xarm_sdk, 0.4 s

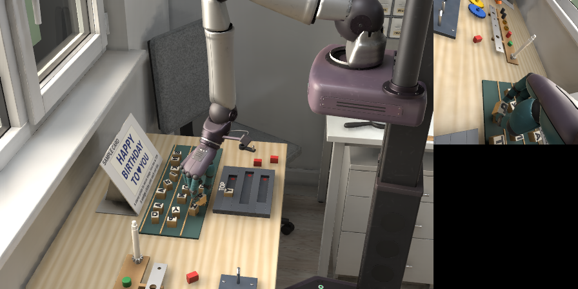R 416 160 75, 0 0 -100, 41 91 0, 10, tips 16 30 124, 15 65 125, 7 45 63, -10 43 56, -22 42 51. Base. Camera 11 1352 986, 25 -82 -51, -96 -29 0
arm.set_servo_cartesian([415.9, 160.0, 74.5, 179.9, -0.2, 156.1])
arm.set_gripper_position(92)
arm.move_thumb(15.8, 29.7, 123.9)
arm.move_index(15.2, 65.4, 124.8)
arm.move_middle(6.9, 44.7, 62.9)
arm.move_ring(-9.9, 43.3, 55.8)
arm.move_little(-22.0, 42.3, 50.7)
base.move(0.0, 0.0, 0.0)

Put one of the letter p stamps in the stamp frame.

arm.set_servo_cartesian([402.0, 119.8, 74.7, 180.0, 0.0, 135.7])
arm.set_gripper_position(0)
arm.move_thumb(17.1, 42.6, 120.0)
arm.move_index(16.9, 53.5, 121.5)
arm.move_middle(6.9, 44.7, 62.8)
arm.move_ring(-10.1, 43.5, 55.6)
arm.move_little(-21.5, 41.9, 51.1)
base.move(-0.1, 0.2, 0.0)
